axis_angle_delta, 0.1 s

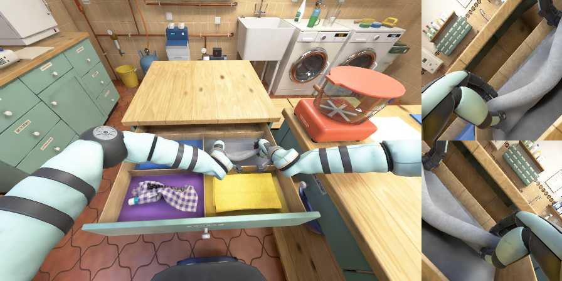R 582 -242 725, 30 3 -95, 95 8 30, 15, tips 13 27 102, 17 55 103, 4 56 104. L 584 -69 724, 31 -3 -95, -95 8 -31, 24, tips 12 -22 104, 18 -58 104, 4 -58 105. Base. Head -3 34. Camera 222 -6 1242, 64 -4 -77, -5 -100 1

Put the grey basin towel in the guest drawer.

right position: -0.8 -0.1 1.5; rotation: -0.07 1.00 -0.02 2.0; gripper: 3.1; thumb: -0.1 -1.1 0.2; index: 0.0 0.8 0.2; middle: 0.0 0.7 0.0
left position: -0.9 0.0 1.4; rotation: 0.07 1.00 -0.02 2.1; gripper: 3.3; thumb: 0.0 0.7 0.1; index: 0.0 -0.6 0.1; middle: 0.0 -0.6 0.0
base: 0.0 0.0 0.0
head: 0.0 0.1
